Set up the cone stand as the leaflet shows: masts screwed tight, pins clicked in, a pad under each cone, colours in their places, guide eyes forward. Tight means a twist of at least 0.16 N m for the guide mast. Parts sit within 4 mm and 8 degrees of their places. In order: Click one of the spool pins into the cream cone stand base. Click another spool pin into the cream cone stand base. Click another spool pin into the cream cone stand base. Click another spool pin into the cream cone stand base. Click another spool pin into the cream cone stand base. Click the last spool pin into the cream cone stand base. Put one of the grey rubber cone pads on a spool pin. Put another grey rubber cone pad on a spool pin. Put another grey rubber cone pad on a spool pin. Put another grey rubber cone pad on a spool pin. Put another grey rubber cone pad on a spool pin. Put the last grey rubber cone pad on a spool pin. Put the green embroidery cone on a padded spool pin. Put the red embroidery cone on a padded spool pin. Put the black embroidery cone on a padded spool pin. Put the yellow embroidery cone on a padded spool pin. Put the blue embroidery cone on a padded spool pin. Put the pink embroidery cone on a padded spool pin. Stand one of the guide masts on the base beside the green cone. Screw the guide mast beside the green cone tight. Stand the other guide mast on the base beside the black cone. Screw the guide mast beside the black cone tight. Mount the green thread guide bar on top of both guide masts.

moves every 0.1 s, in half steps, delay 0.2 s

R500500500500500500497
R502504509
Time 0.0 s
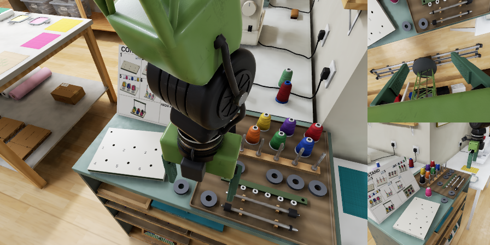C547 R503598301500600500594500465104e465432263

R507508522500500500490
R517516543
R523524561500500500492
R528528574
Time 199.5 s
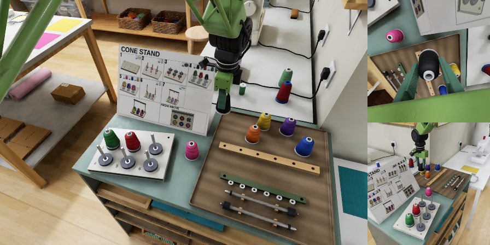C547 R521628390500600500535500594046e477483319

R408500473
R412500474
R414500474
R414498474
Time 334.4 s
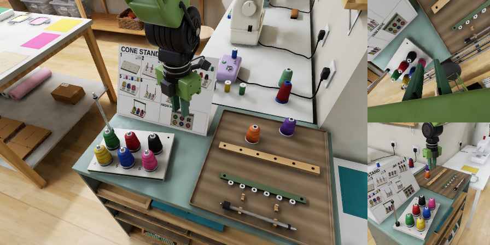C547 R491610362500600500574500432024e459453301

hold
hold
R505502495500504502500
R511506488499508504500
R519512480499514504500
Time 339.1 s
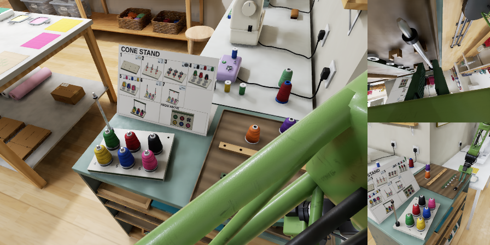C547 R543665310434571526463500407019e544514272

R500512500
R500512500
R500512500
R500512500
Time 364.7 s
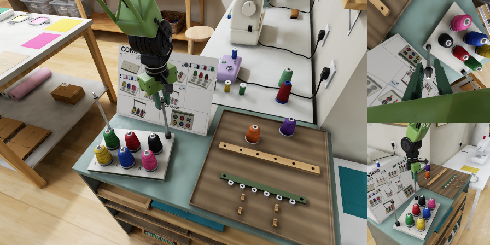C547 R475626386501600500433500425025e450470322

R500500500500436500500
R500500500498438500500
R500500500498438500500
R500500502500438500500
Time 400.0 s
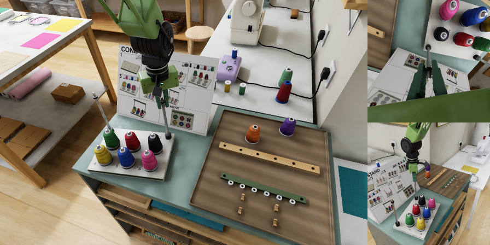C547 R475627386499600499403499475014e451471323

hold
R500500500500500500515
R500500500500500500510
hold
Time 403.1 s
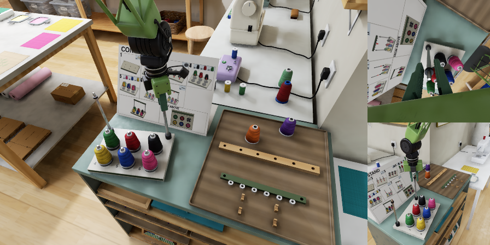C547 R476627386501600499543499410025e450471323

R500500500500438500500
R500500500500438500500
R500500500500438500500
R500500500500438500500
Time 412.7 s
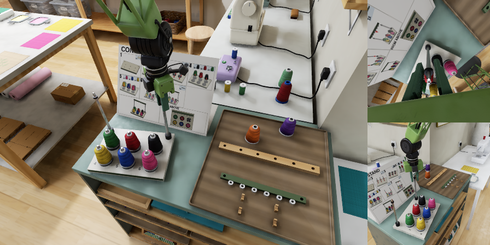C547 R476627386501600499561498421025e450471323

R500500500500438500500
R500500500500438500500
R500500500500438500500
R500500500500438500500
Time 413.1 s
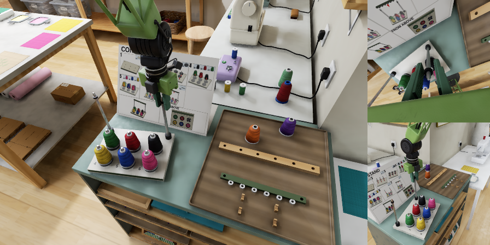C547 R476627387502600500590499457025e450471323

R500500500500438500500
R500500500500438500500
R500500500500438500500
R500500502500452500500
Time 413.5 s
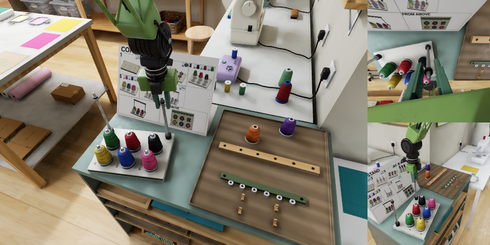C547 R476627387501600501600499502025e450471322

R500500502500476500500
hold
hold
hold
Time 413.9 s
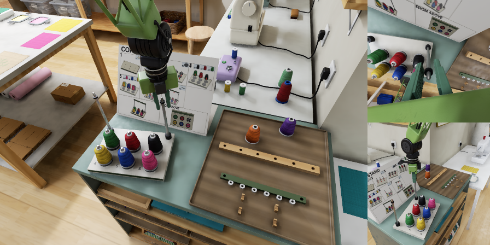C547 R475627387501600501597499524025e450471322

hold
hold
hold
R500500498500500500475
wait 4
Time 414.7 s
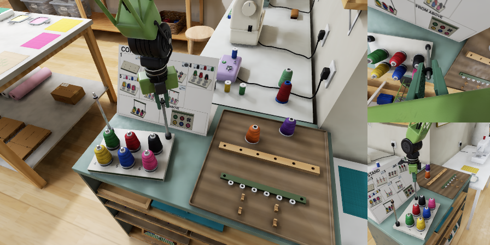C547 R475627387501600501597499524015e450471322

hold
hold
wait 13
R500498500500516500500
R500498500500546500500
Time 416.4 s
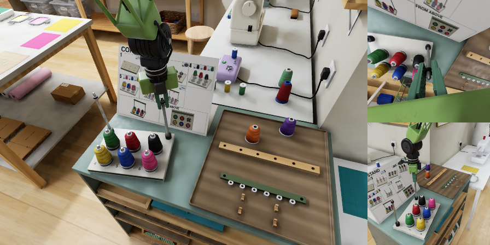C547 R475627387501600501597499523014e450471322

R500498500500566500500
R500498500500572500500
R500498500500574500500
R500498500500574500500
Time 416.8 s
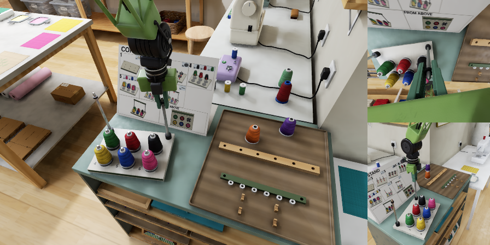C547 R476628387501600500598499482014e450471323

R500498500500572500500
R500498500500574500500
R500498500500574500500
R498500500500574498500
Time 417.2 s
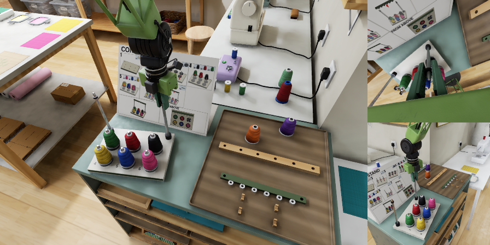C547 R476627387501600499571499429015e450471323

R500500500500492500500
hold
hold
hold
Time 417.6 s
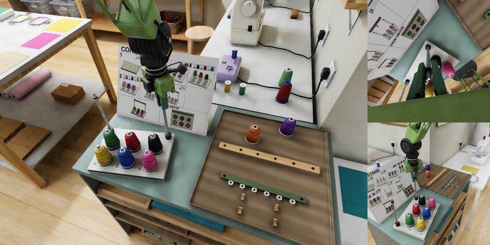C547 R476627387501600499568499426015e450471323

hold
R500500500500500500514
R500500500500500500510
hold
hold
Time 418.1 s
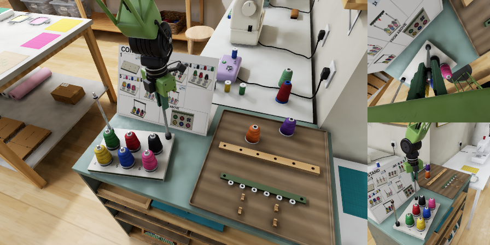C547 R476627387501600499568499427019e450471323

hold
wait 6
R500500500500488500500
R500500500500464500500
R500500500500446500500
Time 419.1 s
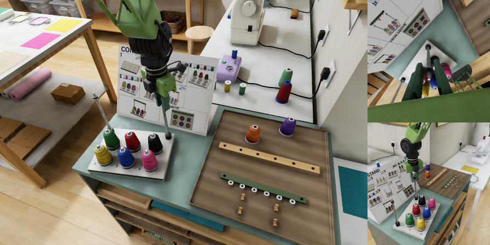C547 R476628387501600499570499429025e450471323

R500500500500438500500
R500500500500438500500
R500500500500438500500
R500500500500438500500
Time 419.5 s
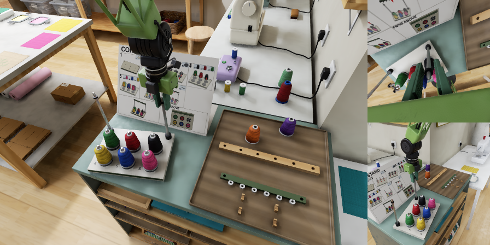C547 R476628387501600500594499465025e450471323

R500500500500438500500
R502500500500438500500
R502500500500448500500
R500500500498474500500
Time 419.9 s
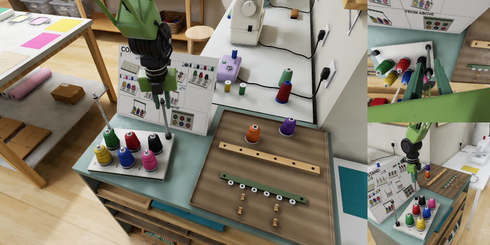C547 R476628387501600501599499510025e450471323

hold
R498500500500500500500
hold
hold
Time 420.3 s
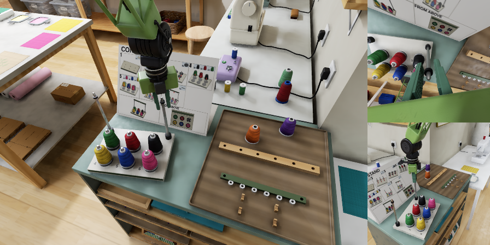C547 R475628387501600500598499522025e450471323

hold
hold
R500500500500500500476
hold
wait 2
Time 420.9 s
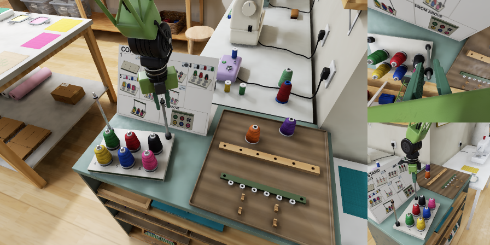C547 R475628387501600500598499522016e450471323

hold
hold
hold
hold
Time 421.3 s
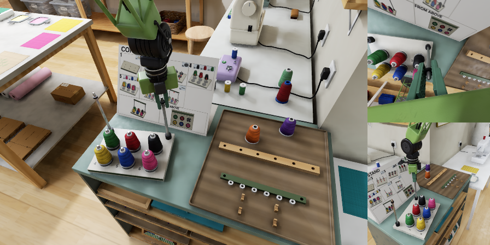C547 R475628387501600500598499522015e450471323

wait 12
R500500500500504500500
R500500500500512500500
R500500500500520500500
R500500500500520500500
R500500500500496500500
R500500500500488500500
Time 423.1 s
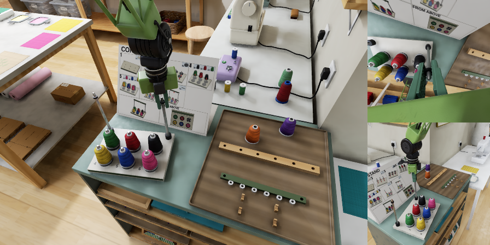C547 R475628387501600500599499512015e450471323

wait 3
R500500500500498500514
R500500500500498500509
hold
hold
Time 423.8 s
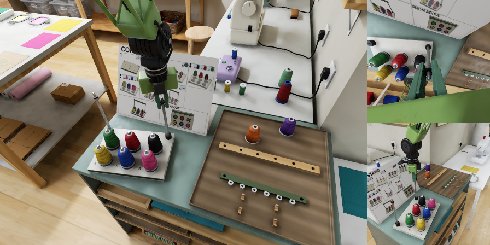C547 R475628387501600500599499517015e450471323

hold
hold
hold
hold
hold
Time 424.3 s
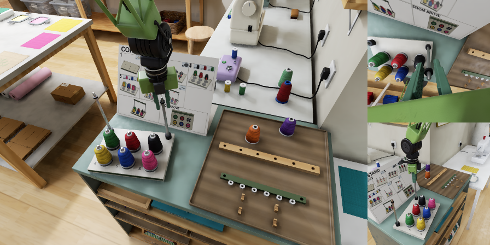C547 R475628387501600500598499517024e450471323

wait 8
R500488500
R500472500500500500504
R500454498
R500444498
R502436498
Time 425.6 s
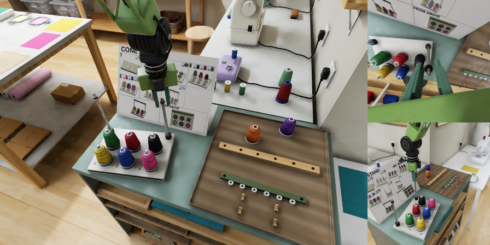C547 R475622387501600500598499517028e449467320

R507434495500502500500
R518454484500514500500
R530478476500528500500
R540498470500534500504
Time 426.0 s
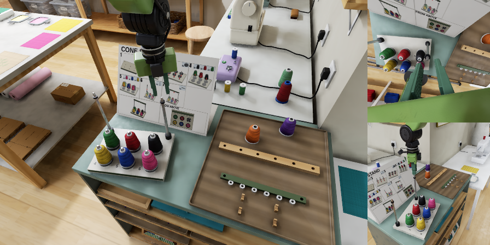C547 R477610385501600500599499513028e448460313

R542508469500534502503
R543510465500534502500
R544512467500534500500
R544512467500534500500
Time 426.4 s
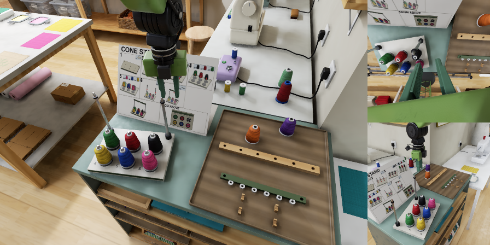C547 R486610378500600500599500488031e454459310

R544514467500534500503
R544514467500534500500
R544512469500534500500
R544512469500534500500
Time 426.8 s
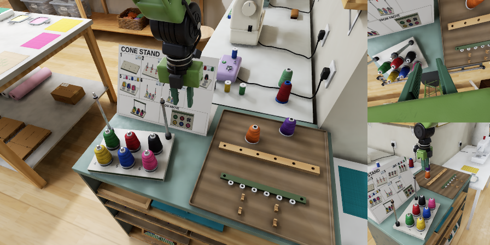C547 R496613371500600500593500463034e461459307

R546514468500534500500
R545518465500534500500
R547524466500534500503
R546530468500534500500
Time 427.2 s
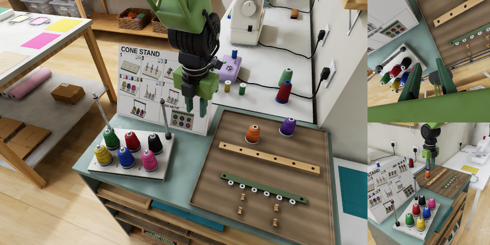C547 R505616364500600500581500441034e468461304

R548532470500534500504
R546532469500534500500
R546532468500534500500
R544536469500534500500
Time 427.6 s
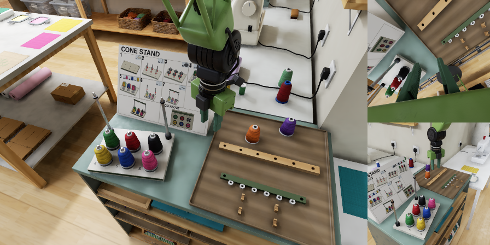C547 R516623357500600500563500422038e477465303

R546534469500534500500
R546534469500534500500
R546534469500534498503
R544534469500534498500
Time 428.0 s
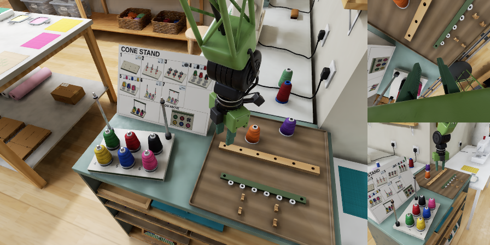C547 R527631350500600500538500408038e486470301

R544532467500534500504
R546532468500534500500
R548534470500534500500
R548534470500534500500
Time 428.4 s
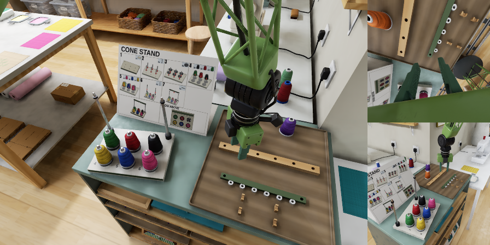C547 R535637343500600500517500401043e494475299

R549534466500534500500
R549536466500534500500
R546536469500534500503
R546534469500534498500
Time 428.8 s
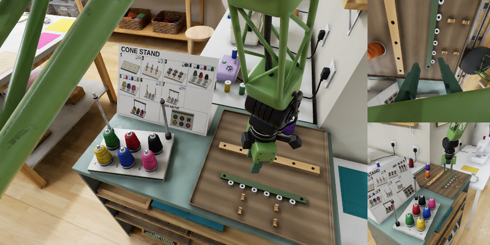C547 R545645336500600500491500400043e504481296

R546536469500534498500
R539542474500528500500
R527554480500520500500
R515560489
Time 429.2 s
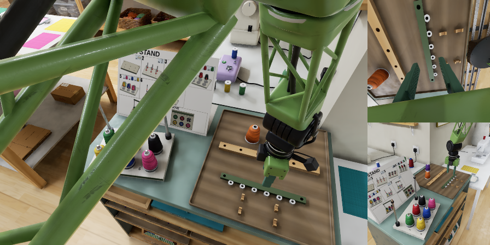C547 R555653330500600500468500405046e512488293

R505558495
R500546500
R500534502
R500518502
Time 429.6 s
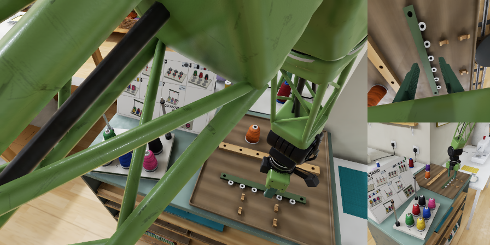C547 R556666329500600500464500407046e517498295

R500506500500502500500
hold
hold
hold
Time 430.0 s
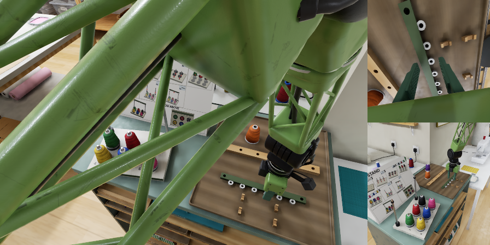C547 R556667329500600500463500407046e518500296

R500504502
R502510502
R502512502500500500503
R502512500500500500503
R500510500500500500503
R500512500500500500495
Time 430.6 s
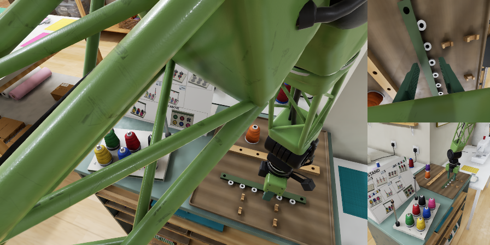C547 R557669329500600500463500407049e519501297

R500510500
hold
hold
hold
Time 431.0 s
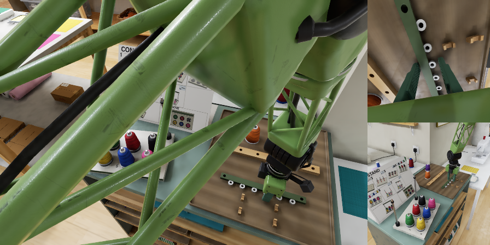C547 R557671329500600500463500407044e519503297

hold
R500500500500500500482
hold
hold
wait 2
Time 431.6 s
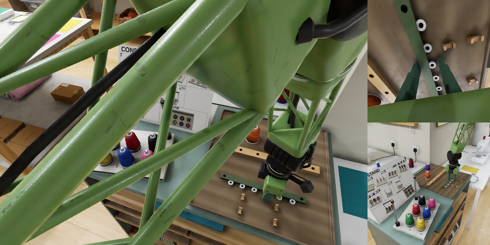C547 R557671329500600500463500407034e519503297

hold
hold
R500500500500500500490
hold
hold
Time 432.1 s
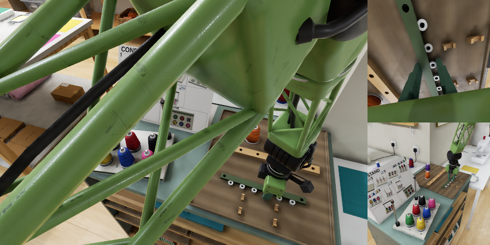C547 R557671329500600500463500407033e519503297

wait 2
R500490502
R500478502
R500460502
R498450502
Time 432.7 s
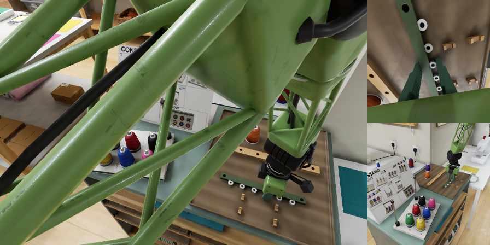C547 R557669329500600500463500407033e519501297

R494440507500498500500
R487432511
R476428517498496500500
R468424525500492500500
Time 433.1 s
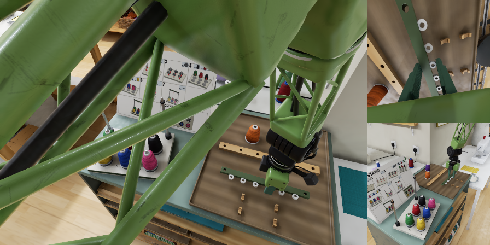C547 R555657331500600500464501407033e514491295

R462426532500490502500
R461428536500492502500
R459430538500492500500
R459430536500492500500
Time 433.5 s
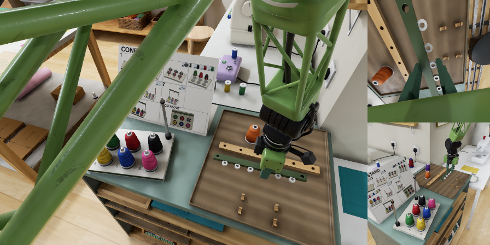C547 R548641337500600500470500405033e503479295

R458430533500492500500
R459432534500490500500
R456430533500490502500
R456430533500492502500
